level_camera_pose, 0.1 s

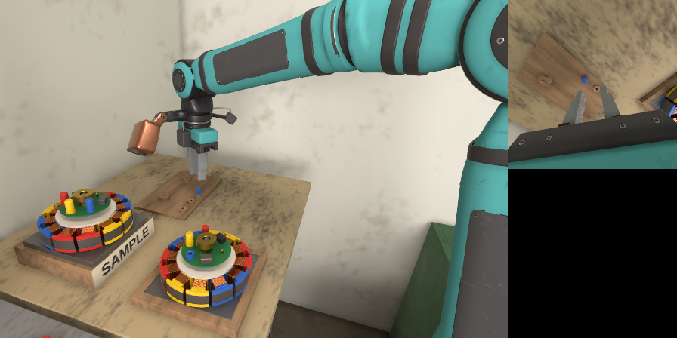R -120 321 663, 0 100 -1, 63 0 -78, 30. Base. Camera 408, 3 42 91, 100 -6 0
R470580416500600499563500422030 B500500500

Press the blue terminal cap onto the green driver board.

R470586419500600500565500424028
